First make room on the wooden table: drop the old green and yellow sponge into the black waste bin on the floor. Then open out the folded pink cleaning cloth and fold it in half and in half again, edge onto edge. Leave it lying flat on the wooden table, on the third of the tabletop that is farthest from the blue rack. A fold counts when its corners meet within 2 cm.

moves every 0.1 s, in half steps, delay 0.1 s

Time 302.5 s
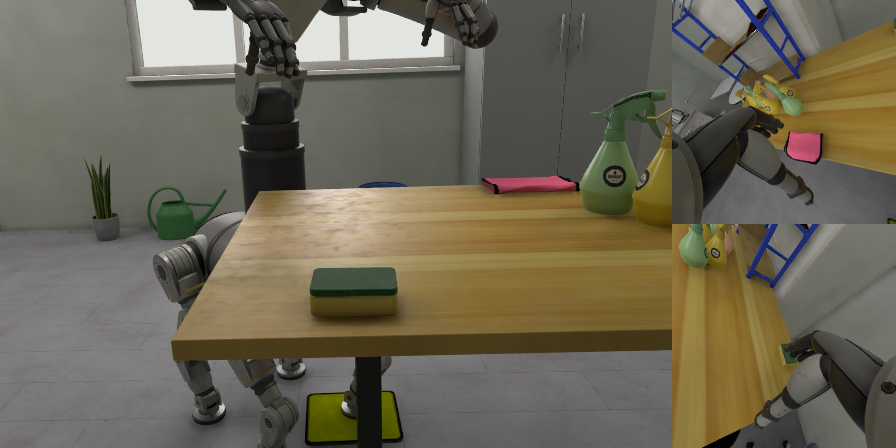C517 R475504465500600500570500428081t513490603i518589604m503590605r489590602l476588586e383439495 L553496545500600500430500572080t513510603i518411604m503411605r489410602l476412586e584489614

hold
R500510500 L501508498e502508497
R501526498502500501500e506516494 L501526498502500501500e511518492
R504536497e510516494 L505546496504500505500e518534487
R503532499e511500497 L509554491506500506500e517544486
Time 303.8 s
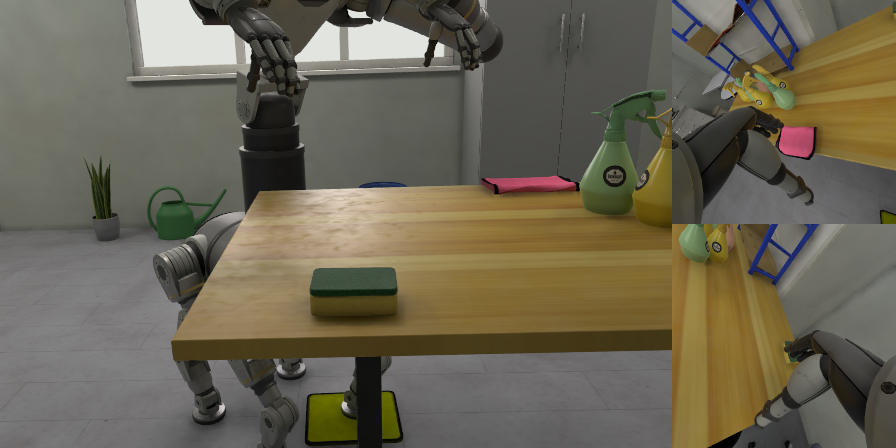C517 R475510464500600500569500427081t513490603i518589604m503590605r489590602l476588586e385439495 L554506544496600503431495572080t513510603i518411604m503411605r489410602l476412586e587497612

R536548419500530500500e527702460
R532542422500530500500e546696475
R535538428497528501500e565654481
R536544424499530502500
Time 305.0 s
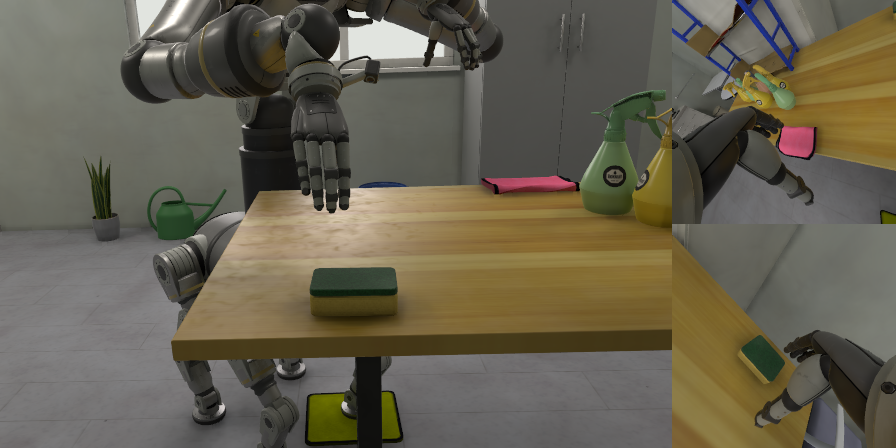C517 R499540411500600501506501400081t513491603i518588604m503589605r490589602l476588586e433505481 L554506544496600503431495572080t513510603i518411604m503411605r489410602l476412586e587497612

R522524448496518500500
hold
hold
hold
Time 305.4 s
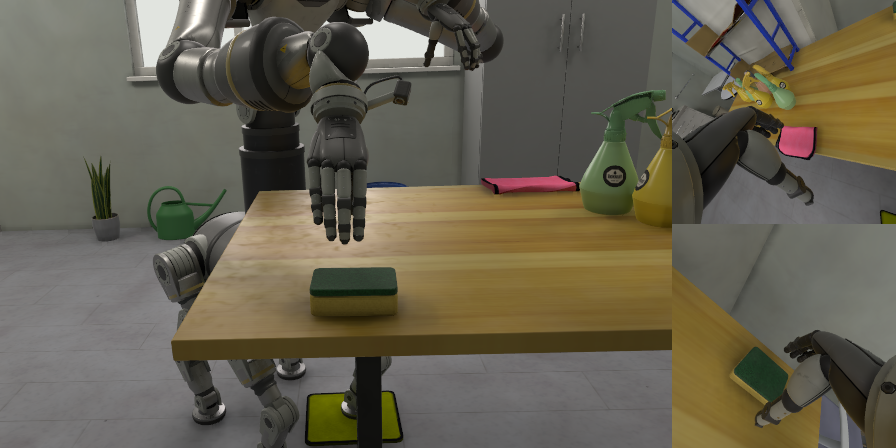C517 R502543405500600500498500400081t513491603i518588604m503589605r490589602l476588586e441504480 L554506544496600503431495572080t513510603i518411604m503411605r489410602l476412586e587497611

R501502498500500500500
hold
R500498500
hold
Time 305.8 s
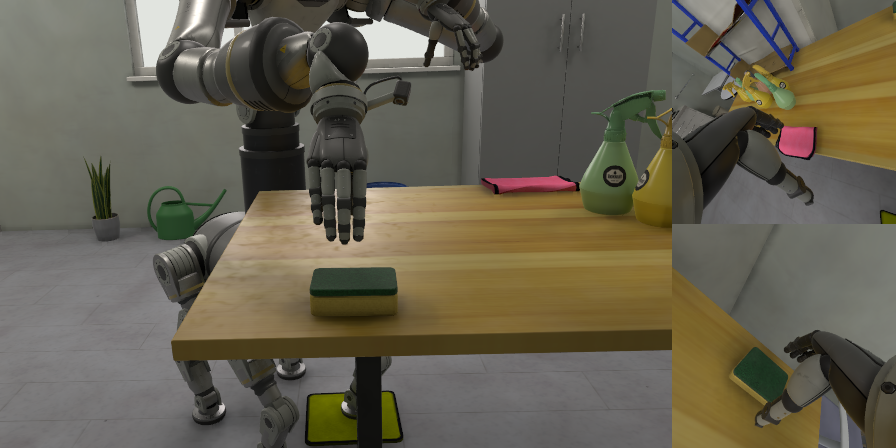C517 R502543405500600500498500400081t513491603i518588604m503589605r490589602l476588586e441504480 L554507544496600503431495572080t513510603i518411604m503411605r489410602l476412586e587497612

hold
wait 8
R499528493
R499556486
R500566488
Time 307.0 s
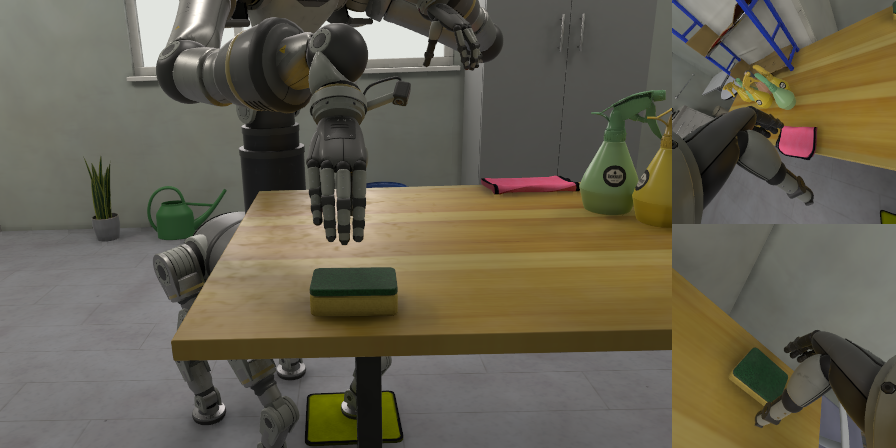C517 R502545404500600500498500400081t513491603i518588604m503589605r490589602l476588586e442505480 L554506544496600503431495572080t513510603i518411604m503411605r489410602l476412586e587497612

R500558491
R501550498
R500542500
R500534500
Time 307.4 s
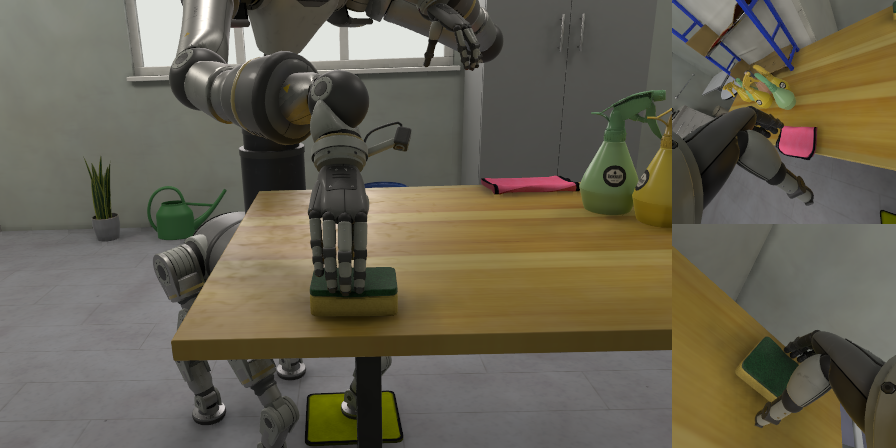C517 R502557402500600500498500400081t513491603i518588604m503589605r490589602l476588586e446508482 L554506544496600503431495572080t513510603i518411604m503411605r489410602l476412586e587497612

R502526501
R501518503
hold
Ri500497501
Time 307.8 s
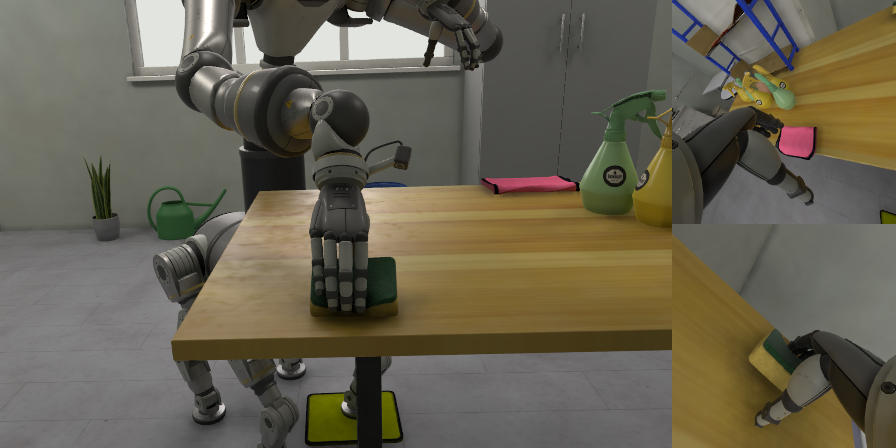C517 R502562402500600499498499400081t513491603i518591603m503590605r489591602l476588586e447509483 L554507544496600503431495572080t513510603i518411604m503411605r489410602l476412586e587497612

Ri500496501m500498500
Rm500497500r500497501
Rt500505501i500493503m500497501l500499500
R499502502t500509501i500490502m500495500r500494501l500497502
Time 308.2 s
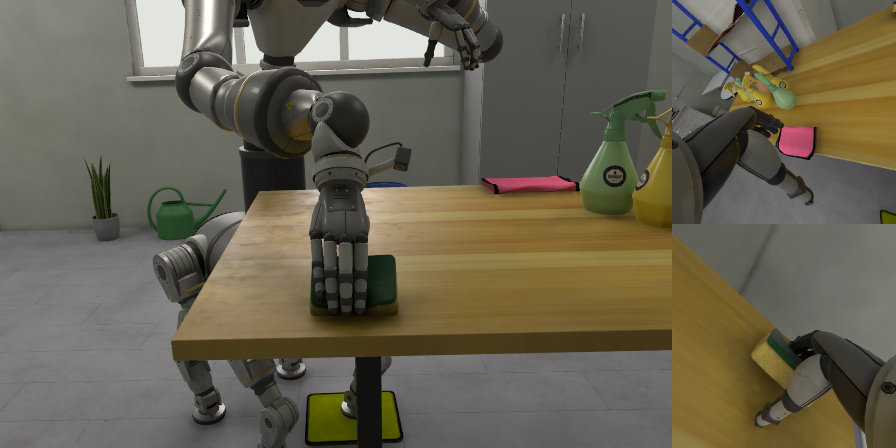C517 R502562402500600499498499400081t513491603i517590603m503589605r489590602l476588586e447509483 L554507544496600503431495572080t513510603i518411604m503411605r489410602l476412586e587497612

R499498502t500512501i500487502m500492501r500491500l500495503e496494495
R501498503t500512500i500486500m500489500r500489500l500493504
R501496503t500511500i500488500m500489500r500488500l501492503
R501496503t500505500i500494500m500489500r500488500l501492503
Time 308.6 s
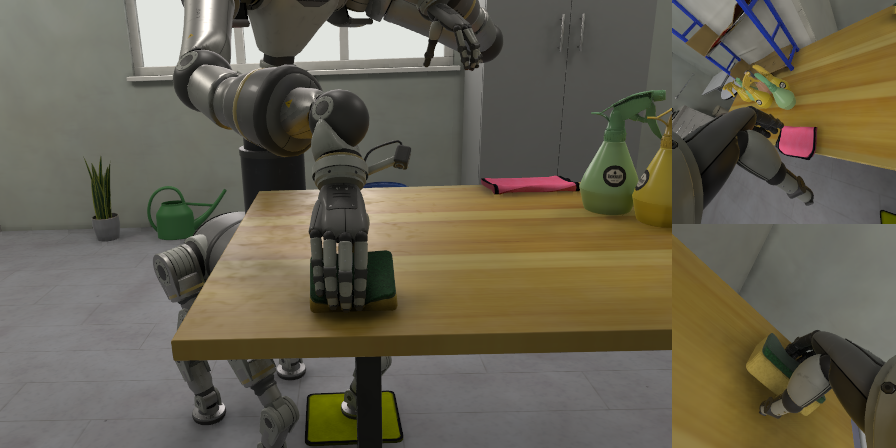C517 R502562402500600499498499400061t513504604i517577605m503580605r489581602l476581589e447508482 L554507544496600503431495572080t513510603i518411604m503411605r489410602l476412586e587498612

R499496502t500504500i500494500m500495500r500494500l500491502
Ri500495500m500495500r500495500
Rm500495500r500495500
Rt500506500i500498500m500499500r500493500l500498500
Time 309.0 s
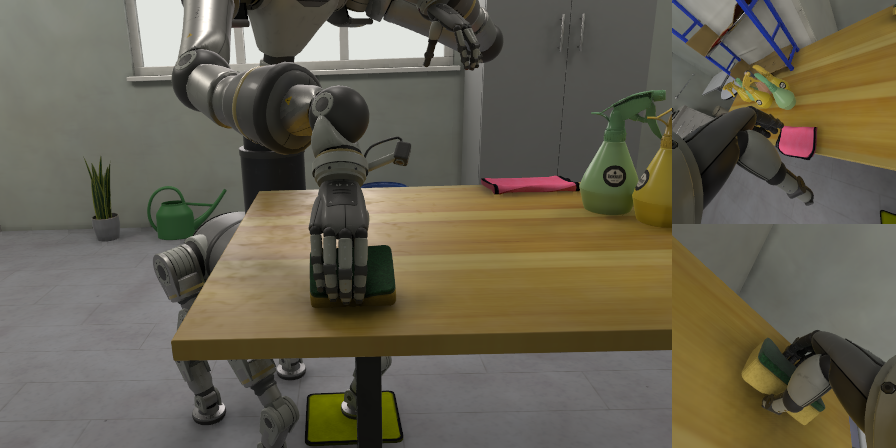C517 R502561402500600499498499400053t513507604i517572605m503573605r489574602l477571592e446508482 L554506544496600503431495572080t513510603i518411604m503411605r489410602l476412586e587497612

Rt500511499i500495500m500498500l500498500
Rt500511499r500495500l500498500
R499500502t500509499i500494500m500497500l500498500
R493474508t500507500m500497500r500495500l500498500
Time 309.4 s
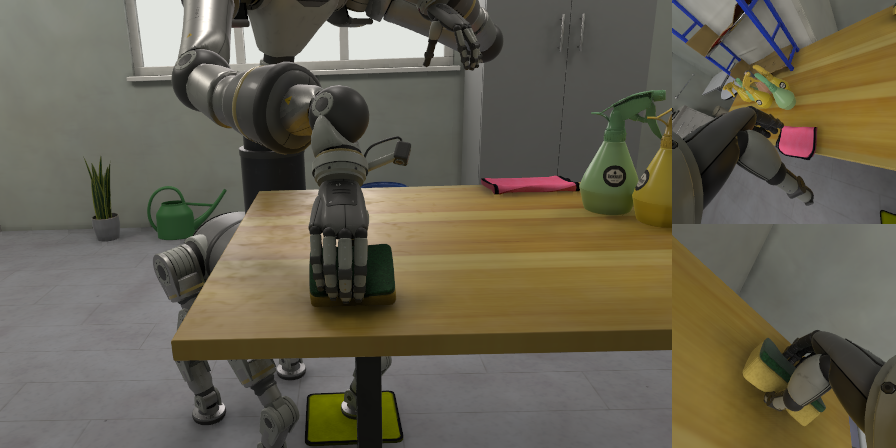C517 R502561402500600500498500400044t513514604i517570605m503571605r489570602l477568592e446508482 L554506544496600503431495572080t513510603i518411604m503411605r489410602l476412586e587497612

R483442518t499504500r500495500l500497500
R477420521t499502500m500498500r500495500
R477422521t499501500i500498500r500496500l500498500
R487448516r500497500
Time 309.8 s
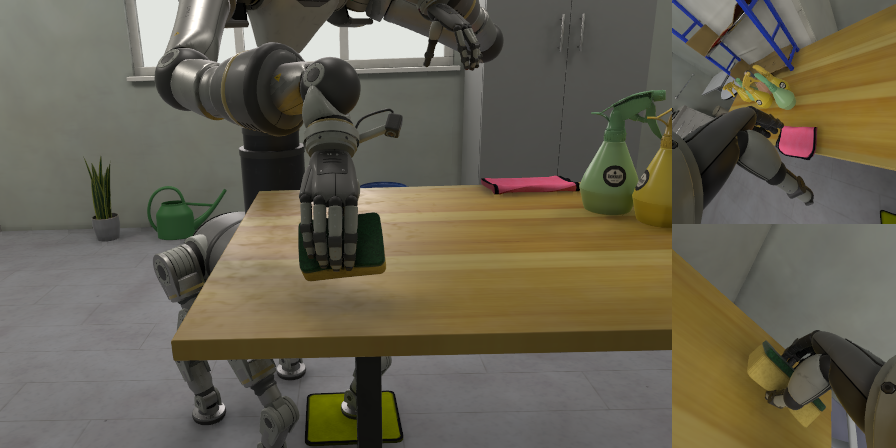C517 R498548406500600499498499400041t513515604i517568605m503569605r489565602l477565592e436506481 L554506544496600503431495572080t513510603i518411604m503411605r489410602l476412586e588497612

R494480506t500501500
Rt500500501i500498500
hold
Rt500501500
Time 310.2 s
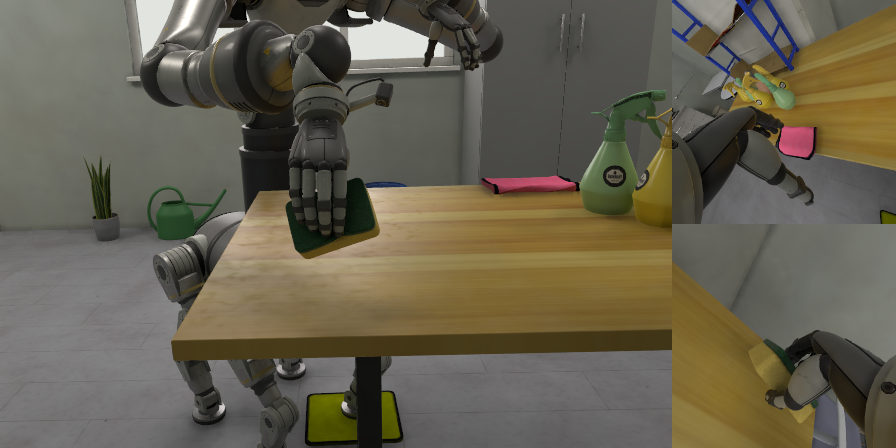C517 R497543407500600500498500400043t512513605i517569605m503569605r489563602l477565592e435505481 L554507544496600503431495572080t513510603i518411604m503411605r489410602l476412586e587497611

Rl500499500
Rt500497500i500501500r500505500l500505500
Rt500495500i500502500r500506500
Rt500496500l500505500
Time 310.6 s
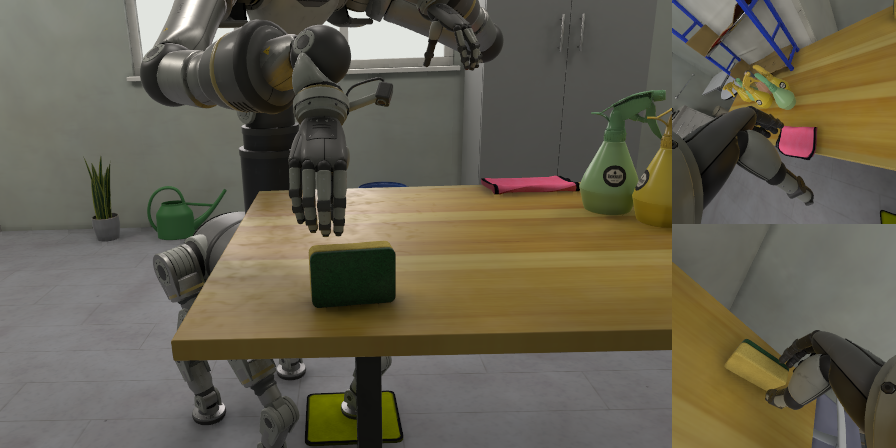C517 R497543407500600500498500400042t512513605i517567605m503569605r489565602l476567592e435505481 L554506544496600503431495572080t513510603i518411604m503411605r489410602l476412586e587497611

hold
hold
R510502490500494500500t500498500i500502500m500502500r500502500l500502500
R522506480500486500500i500501500m500501500
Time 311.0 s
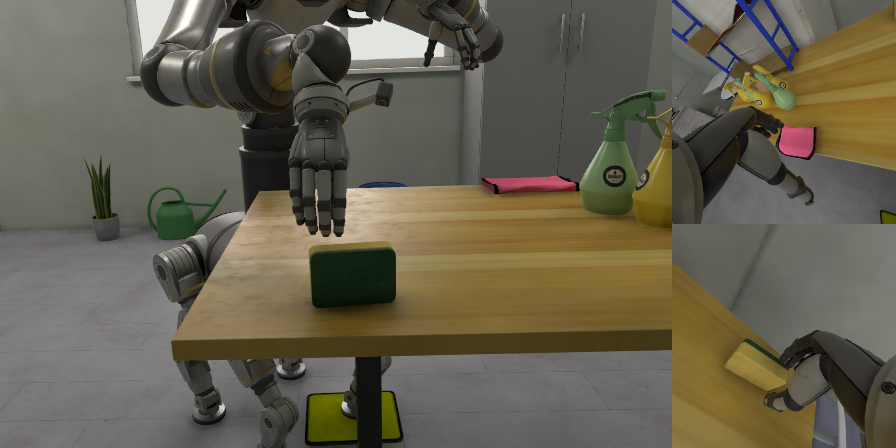C517 R497543407500600500499500400046t512510605i517569605m503569605r489569602l476571592e436505481 L554506544496600503431495572080t513510603i518411604m503411605r489410602l476412586e587497612

R526512478500482500500t500496500i500504500m500504500r500505500l501504500
R520520481500486500500t500494500i500506500m500506500r500506500
R511532488500492500500
R507546495l500503499
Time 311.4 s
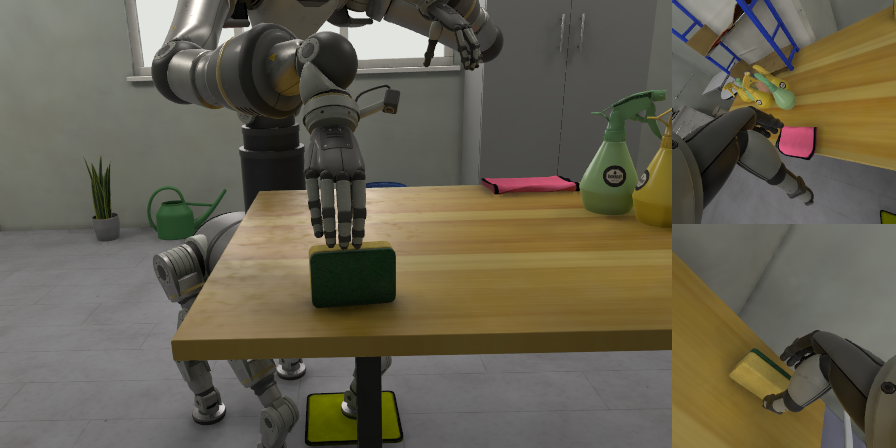C517 R502547403500600500510500400056t512505605i517574605m503574605r489575602l477575592e441505480 L554506544496600503431495572080t513510603i518411604m503411605r489410602l476412586e587497612

R503552499
R503550499
R500530500
R500510500
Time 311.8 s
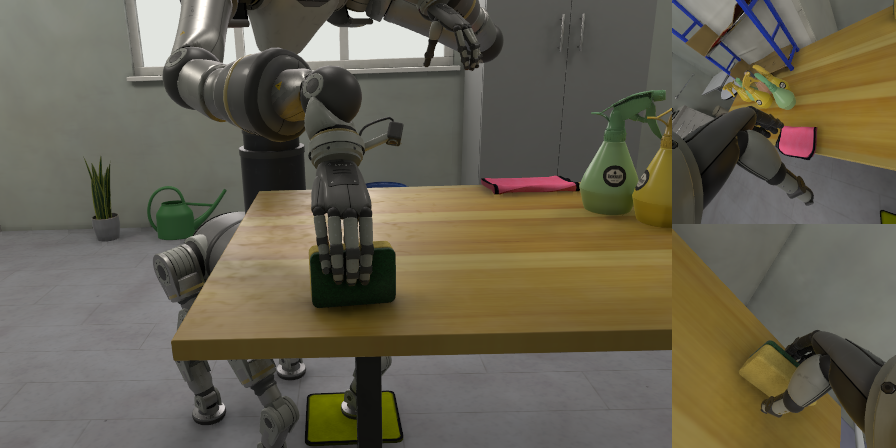C517 R502556402500600500510500401060t512503605i517575605m503575605r489576602l477577591e444507482 L554507544496600503431495572080t513510603i518411604m503411605r489410602l476412586e587498612

hold
Rt501501500i500498500m500498500r500499500l500499500
Rt501505500i500495500m500495500r500495500l500496501
Rt500508500i500492500m500492500r500492500l500493501
Rt500510500i500490500m500490500r500490500l500491501
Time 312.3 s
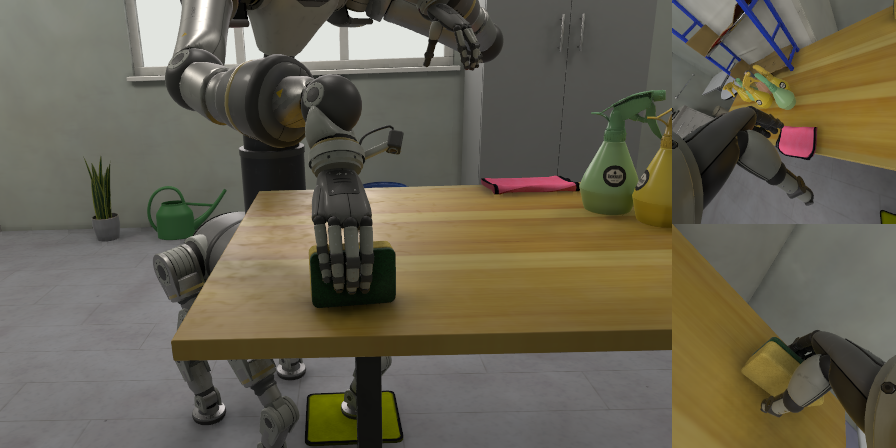C517 R502558402500600500510500401054t513506605i517572605m503572605r489573602l477575591e444508482 L554507544496600503431495572080t513510603i518411604m503411605r489410602l476412586e587497612

Rt500511500i500489500m500489500r500489500l500490500
Rt500511500i500489500m500489500r500489500l500490500
Rt500510500i500489500m500489500r500489500l500490500
Rt500510500i500494500m500495500r500495500l500489500
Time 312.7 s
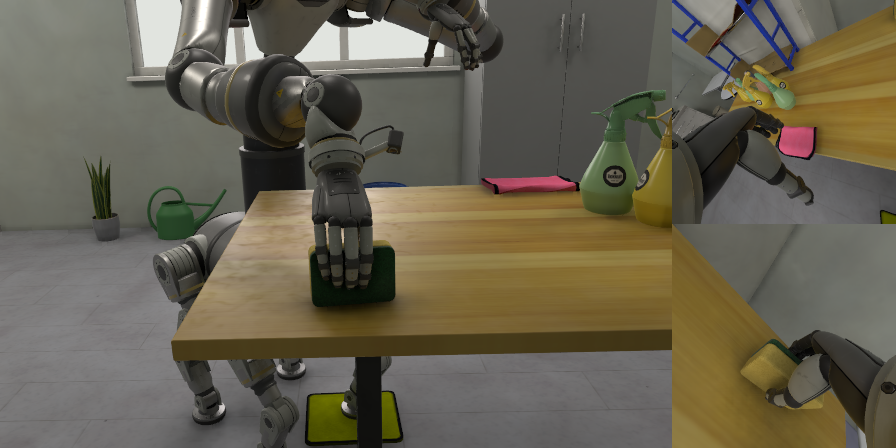C517 R502557402500600500510500401029t513518605i517559606m503559605r489560602l477562592e444508482 L554507544496600503431495572080t513510603i518411604m503411605r489410602l476412586e587497612

Rt500507500i500494500m500494500r500494500l500495500
Rt500504499i500496499m500498499r500493500l500495500
Rt500510497i500492498m500495498r500491499l500494500
Rt500517495i500489497m500494498l500494500
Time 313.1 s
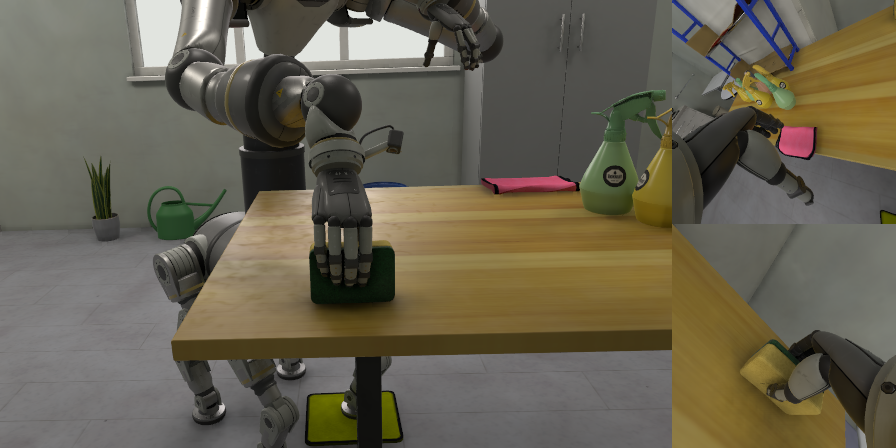C517 R502557402500600500510500401023t513520605i517555606m503555606r489554603l477554592e444508482 L554507544496600503431495572080t513510603i518411604m503411605r489410602l476412586e587497612

Rt500519494i500489497m500494498
hold
Rt500514496
hold
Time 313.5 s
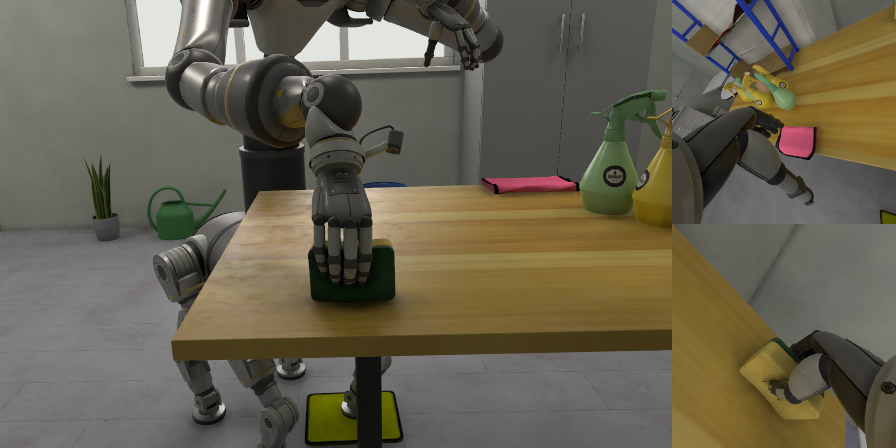C517 R502558402500600500510500401013t514526604i518551605m503552605r489550603l476549592e444508482 L554507544496600503431495572080t513510603i518411604m503411605r489410602l476412586e587497612

hold
Rm501496499r501496500
Rl501499500
hold
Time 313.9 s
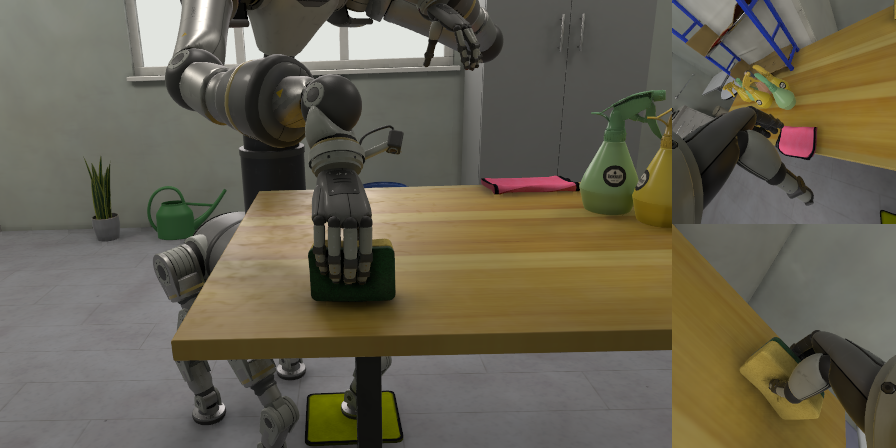C517 R502558402500600500510500401012t515527604i518551605m503551605r489549603l476549592e444508482 L554507544496600503431495572080t513510603i518411604m503411605r489410602l476412586e587497612

hold
Rt499513496
R499496502e493494496
R494480503
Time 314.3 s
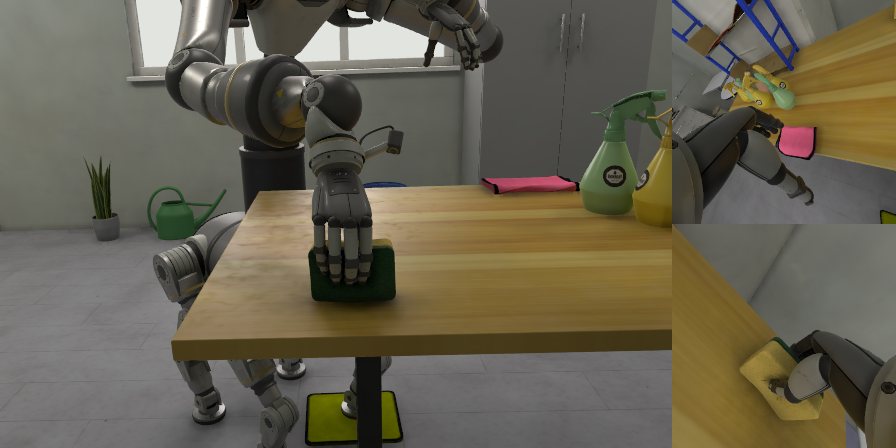C517 R502557403500600500510500401012t515527604i518551605m504551605r489548603l477548592e443507482 L554507544496600503431495572080t513510603i518411604m503411605r489410602l476412586e587498612

R487462507
R483456509
R485456510
R485456510
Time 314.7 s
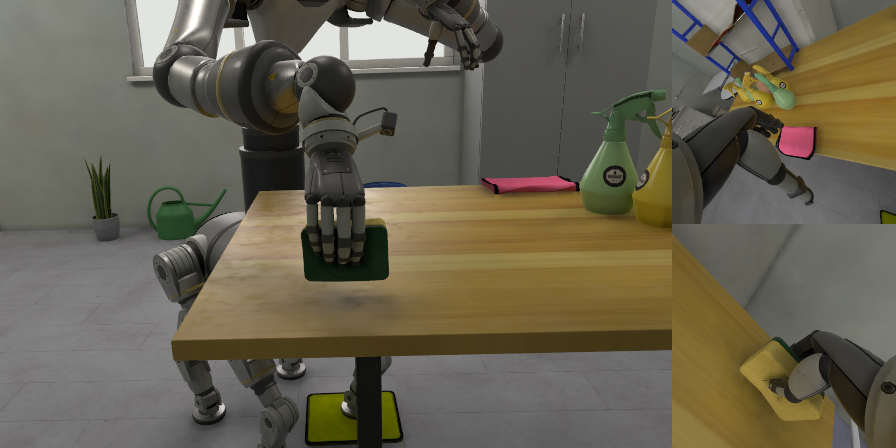C517 R500550404500600500510500401011t515527604i518551605m504551605r489548603l477548592e437505481 L554506544496600503431495572080t513510603i518411604m503411605r489410602l476412586e587497612

R486458508
R491472504
hold
hold
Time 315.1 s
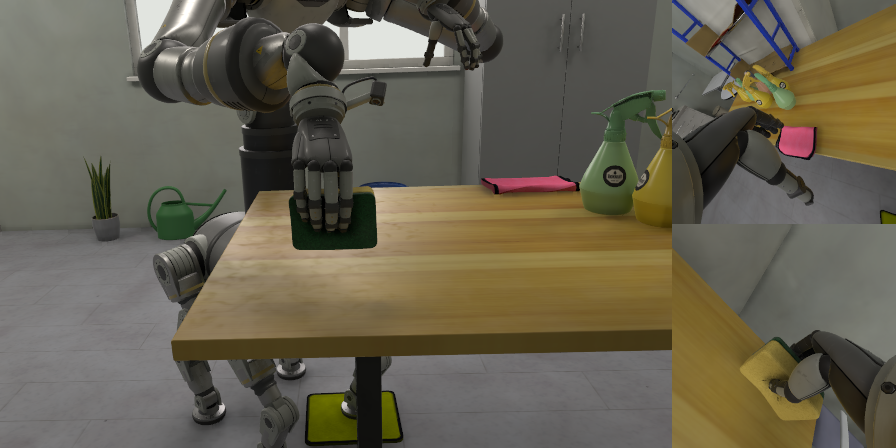C517 R497542406500600500510500401011t515527604i518551605m504551605r489548603l477548592e434504480 L554506544496600503431495572080t513510603i518411604m503411605r489410602l476412586e587497612

R502500501
R494500503500498500500 L504504500498502499500t500499501i500502501m500502500r500502500l500501501
R460498519505492498500 L526524503495512497500t500496501m500501500r500503500l500502501e511480563
R422496537511486497500 L547546510489522496500t500487503i500506502m500504501r500506500l500504502e513472617
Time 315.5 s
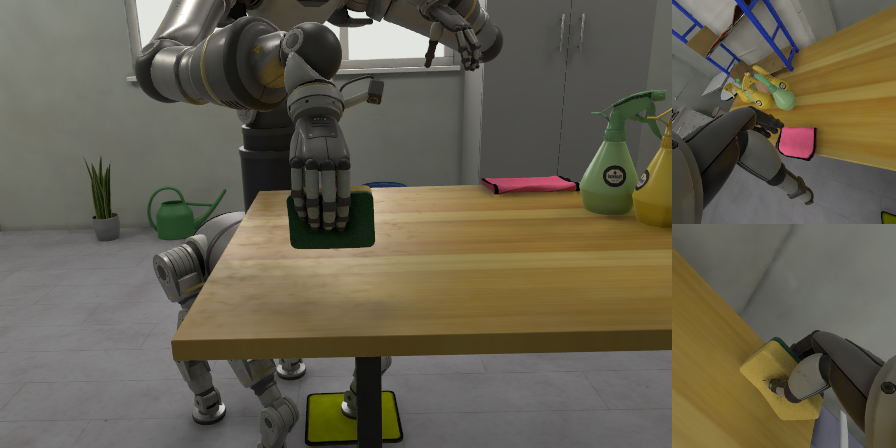C517 R494543407500600502513502401011t515527604i518551605m504551605r489548603l477548592e430503481 L556509543497600502433497575080t513509604i518412605m503412605r490412602l477413586e588496617

R403494547511484497500l500499499 L554552518485528494500t500496501i500502501m500503500r500502500l500501501e500476640
R400496548513484498500 L556556519483530493500t500497500i500504500m500504500r500504500l500501501e487478635
R401496546513482498500 L557556516482530495500t500499499i500502500m500504500r500505500
R402496548513482498500e391422524 L557558516482530495500t500498499i500503499m500504500l500503501
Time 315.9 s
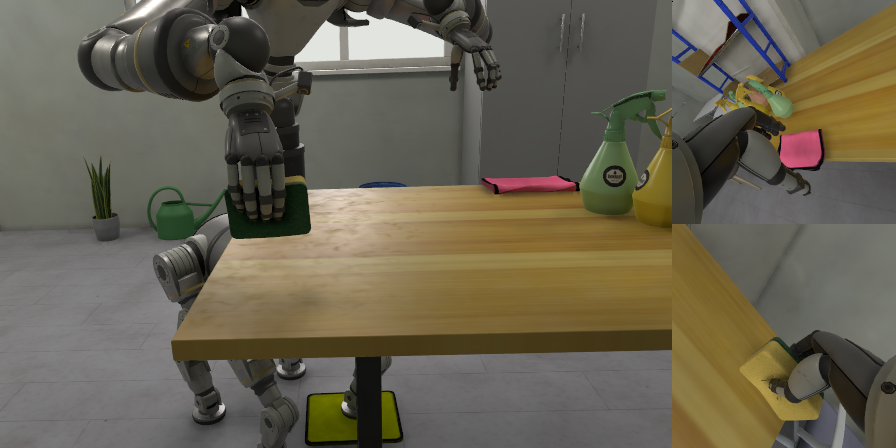C517 R473542417501599510525509404011t515527604i518551605m504551605r489548603l477548591e404496486 L568521547501600491451508587071t513502605i518419607m503416605r490417602l477415588e587491644

R403494547513484498500 L557556516483528493500t500497500i500503499m500504500r500505500l500504502
R405496543513484498500 L557554516485528494500t500495500i500505499m500504500r500505500l500504502
R416496540513484498500 L554550514487526495500t500495500i500501499m500504500r500505500l500505502
R425496541513484498500e492316493 L549548511487524495500t500496500i500502500m500505500r500504500
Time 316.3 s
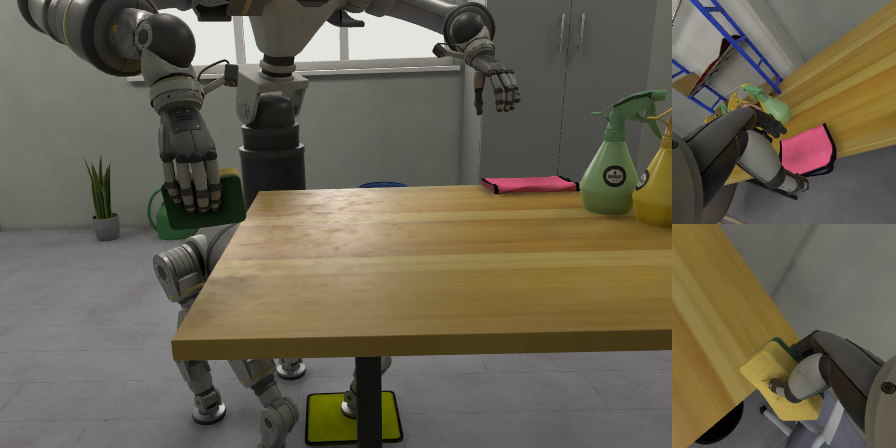C517 R455541426501598518536516408011t515527604i518551605m504551605r489548603l477548591e389477489 L579531549502598481469519593063t513498605i517424606m503421606r490423602l477420590e584485656

R423502540513484498500e511352501 L549548511486524497500t500495500i500503500m500505500r500505500l500504501e493490512
R411512540514484496500 L551554515486528497500t500495500i500504500m500505500r500505500l500504501e502484508
R421524534514486496500 L546550512487526495500i500506500m500505500r500505500l500506500e509480496
R454522520508490498500 L536526506489516496500t500496500i500503500m500505500r500505500l500506500e509480491
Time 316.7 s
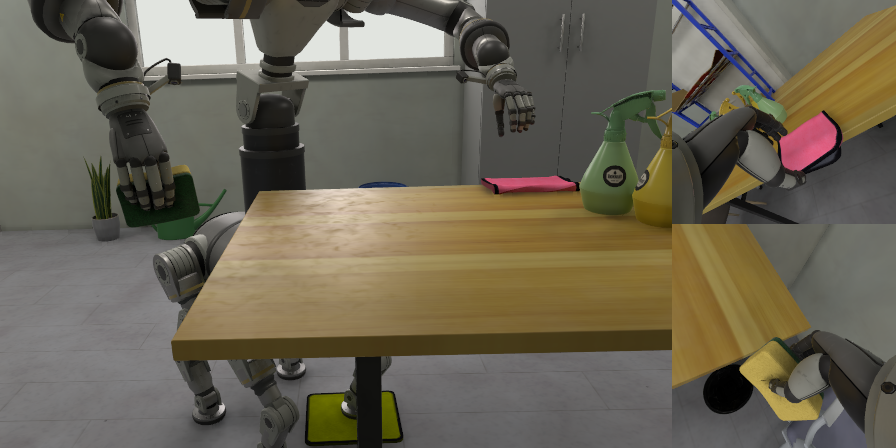C517 R437542435500596527547524415011t515527604i518551605m504551605r489548603l477548591e388446490 L590542552500596471488529595053t513492605i517427606m503427606r490429602l477426592e582482660

R478524515505492498500 L520516504493508496500t500496500i500504500m500505500e509484491
R488524509504494500500 L514516503497508498500i500504500m500504500e507492492
R489524508504496500500 L514516503496508500500t500499500i500501500m500501500
R486522508503496499500 L516514504497508498500t500490499i500505499m500503499
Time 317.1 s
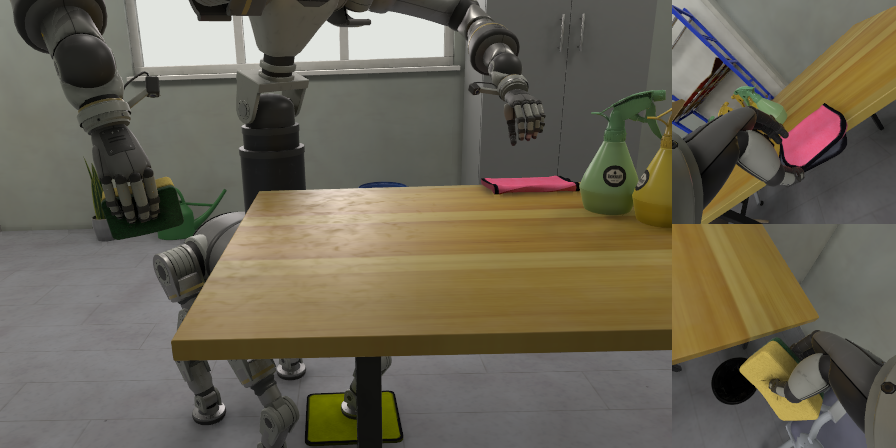C517 R433548438500595531552527419011t515527604i518551605m504551605r489548603l477548591e386448491 L594546553500594466496534594043t513488605i517432606m504432606r490433602l477431592e584478659

R485522510503496499500 L516514504497508496500t499500500i500501500m500501500e498516495
R488526509504494500500 L515514502497508498500t500501500e496520500
R491552509504492500500 L511508501496506500500t500504500e495516502
R493586512507490499500
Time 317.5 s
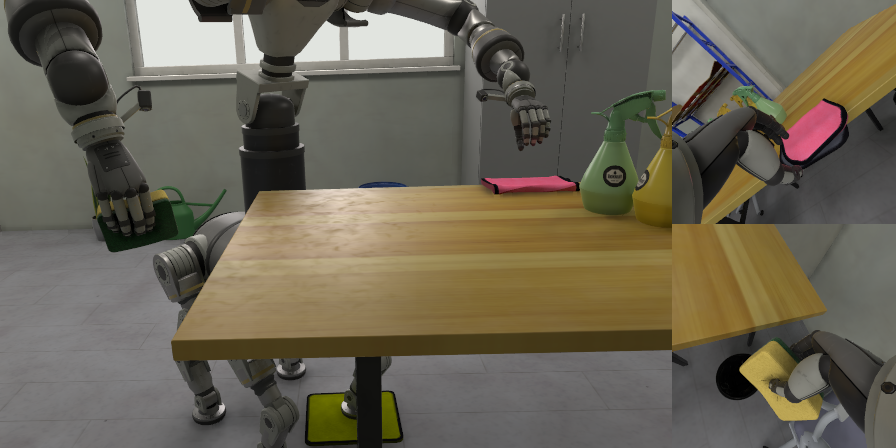C517 R429553440499594533555528421011t515527604i518551605m504551605r489548603l477548591e386451491 L598549554499593464501536593041t512487604i517433606m504433605r490433602l477431592e584481658

R496604511508488498500 L500500500498500499500
R501608510508488498500
R507608508507490499500
R510606506507490499500 L500498500
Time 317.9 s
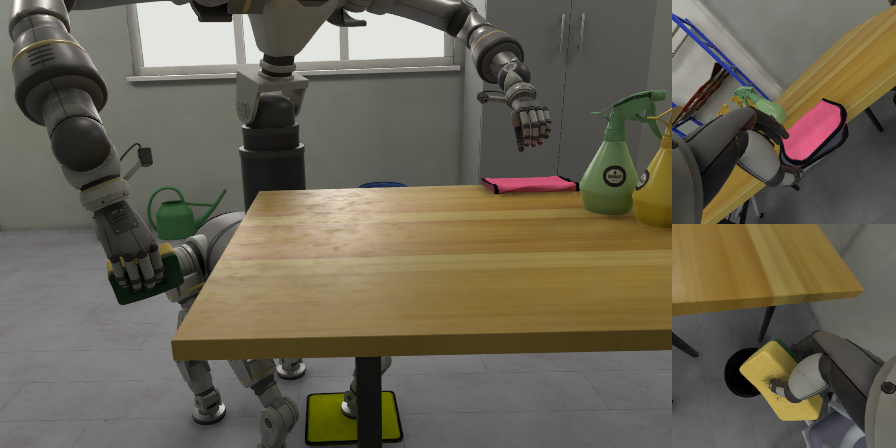C517 R429579443497592539562533429011t515527604i518551605m504551605r489548603l477548591e388477490 L598550554499593463502537593042t512488604i517433606m504433606r490433602l477431592e583482658

R517604503505492498500
R524604502
R532602500
R536600497
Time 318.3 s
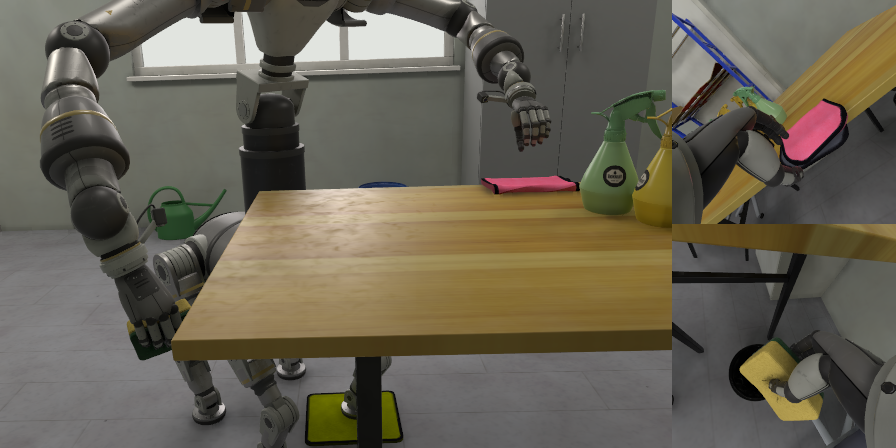C517 R434601444496591542565534432011t515527604i518551605m504551605r489548603l477548591e399501493 L598549554499593463502537593042t512488604i517433606m504433606r490433602l477431592e583482659

R534588496
R526572498
R523562497
R517546498
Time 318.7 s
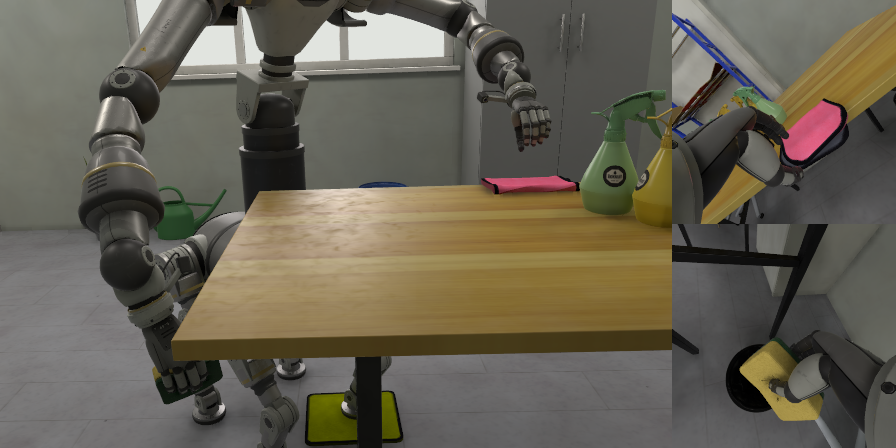C517 R441618443496591542565534432011t515527604i518551605m504551605r489548603l477548591e418517494 L598549554499593463502537593042t512488604i517433606m504433606r490433602l477431592e583482659

R509522500
hold
R497500501
hold
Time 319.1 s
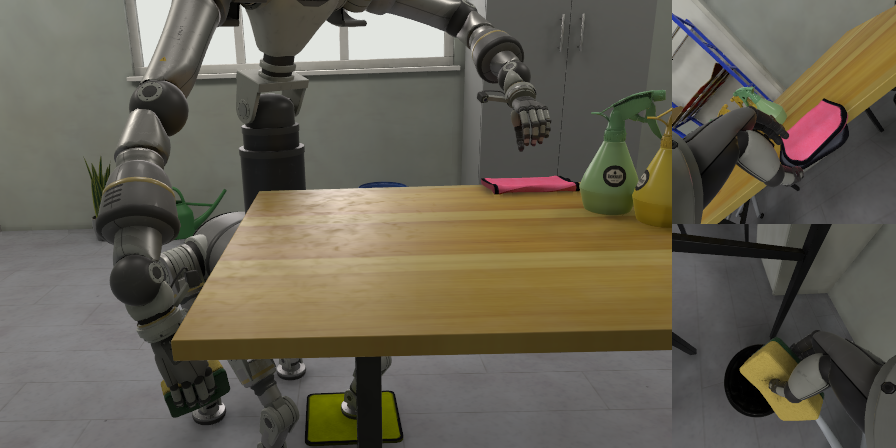C517 R442621443496591542565534432011t515527604i518551605m504551605r489548603l477548591e424519495 L598549554499593463502537593042t512488604i517433606m504433606r490433602l477431592e583482659

hold
hold
Rt499509498i500495499m499500500r500501499l500503501
Rt498494501i500508501m499511501r500509500l497514503
Rt498480501i500521501m500520501r500525500l498523501
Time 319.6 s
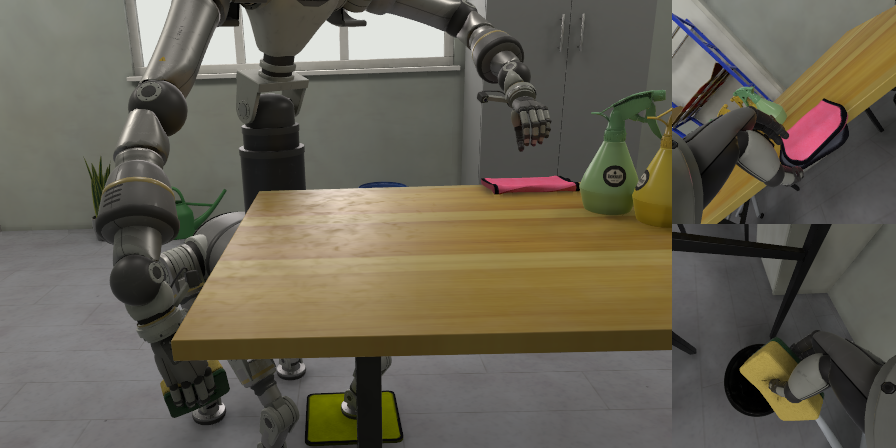C517 R442621443496591542565534432014t515526604i518552606m503552605r489550603l476550592e424519495 L598549554499593463502537593042t512488604i517433606m504433606r490433602l477431592e583482659

Rt498477500i500522500m500522500r501520499l500524498
Rt499480499i500518498r501515499l502514498
Rt500491499i500508499r500509498l502508498
Ri500502500l502504499
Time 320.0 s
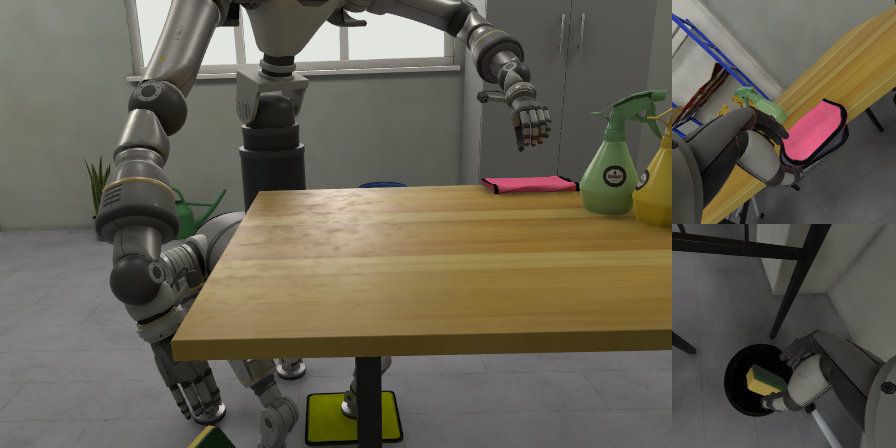C517 R442621443496591542565534432057t513505605i518575606m503574606r490572603l475575592e424519495 L598549554499593463502537593042t512488604i517433606m504433606r490433602l477431592e583482659

hold
Ri500499500
hold
hold
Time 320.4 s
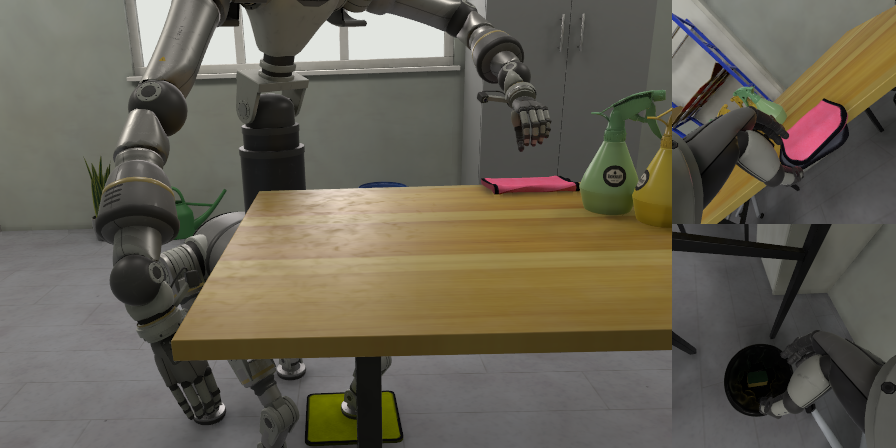C517 R442621443496591542565534432062t513502604i518576606m503576606r489578602l477577591e424519495 L598549554499593463502537593042t512488604i517433606m504433606r490433602l477431592e583482659

hold
hold
hold
hold
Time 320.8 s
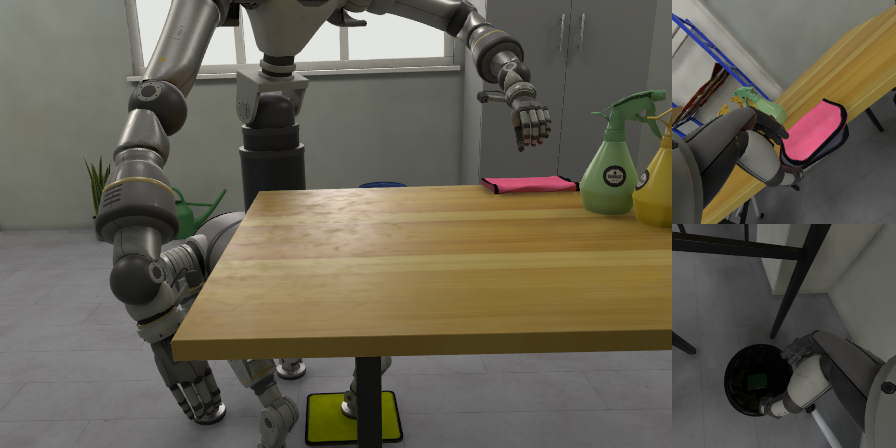C517 R442621443496591542565534432062t513502604i518576605m503576606r489578602l477577591e424519495 L598549554499593463502537593042t512488604i517433606m504433606r490433602l477431592e583482659

hold
hold
hold
hold
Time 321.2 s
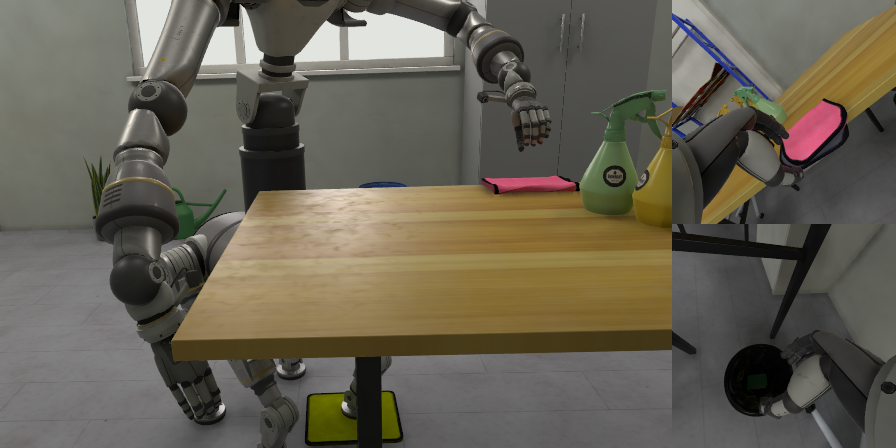C517 R442621443496591542565534432062t513502604i518576605m503576606r489578602l477577591e424519495 L598549554499593463502537593042t512488604i517433606m504433606r490433602l477431592e583482659

hold
hold
hold
hold
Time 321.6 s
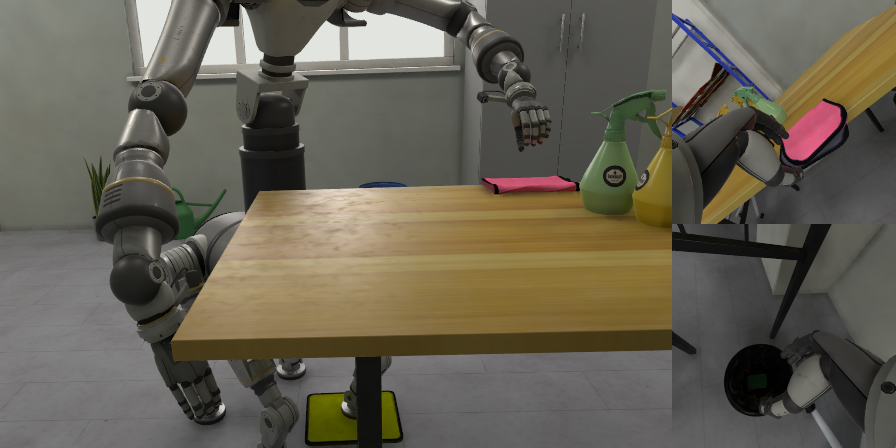C517 R442621443496591542565534432062t513502604i518576605m503576606r489578602l477577591e424519495 L598549554499593463502537593042t512488604i517433606m504433606r490433602l477431592e583482659

hold
hold
hold
hold
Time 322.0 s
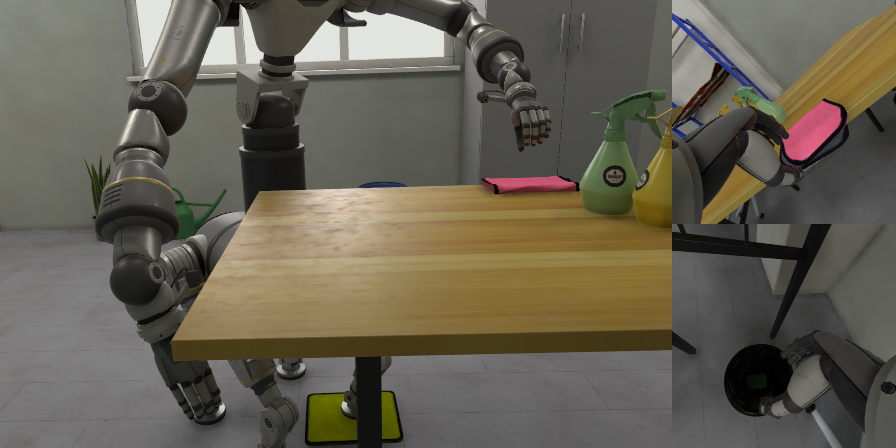C517 R442621443496591542565534432062t513502604i518576605m503576606r489578602l477577591e424519495 L598549554499593463502537593042t512488604i517433606m504433606r490433602l477431592e583482659

hold
hold
R488474500t500504501i500498500m500498500r500497500l500498501 L494504494491500500500t500502500i500499500m500498500r500498500l500498500
R477450501t500507501i500495500m500495500r500493500l500495501e404450492 L488510489482500499500i500498500
